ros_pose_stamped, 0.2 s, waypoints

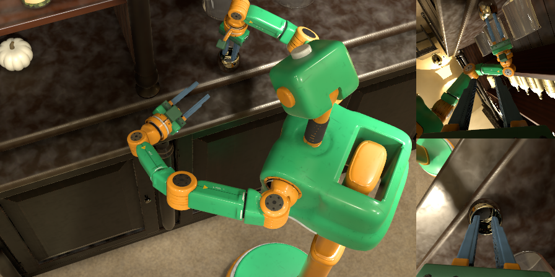R 407 -342 72, 8 -2 -100, 98 -19 8, 21. L 390 -89 223, -30 -95 -7, 88 -31 37, 34. Camera -11 789 1744, 18 -44 -88, -91 -42 2
right_pose: {position: {x: 0.4067, y: -0.3420, z: 0.0718}, orientation: {x: 0.770, y: 0.637, z: 0.025, w: 0.032}}
right_gripper: {position: 0.0212}
left_pose: {position: {x: 0.3898, y: -0.0888, z: 0.2233}, orientation: {x: 0.661, y: 0.311, z: -0.464, w: 0.500}}
left_gripper: {position: 0.0342}

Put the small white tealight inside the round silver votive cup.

right_pose: {position: {x: 0.4019, y: -0.3432, z: 0.0941}, orientation: {x: 0.766, y: 0.634, z: 0.071, w: 0.081}}
right_gripper: {position: 0.0322}
left_pose: {position: {x: 0.3895, y: -0.0891, z: 0.2235}, orientation: {x: 0.661, y: 0.311, z: -0.464, w: 0.500}}
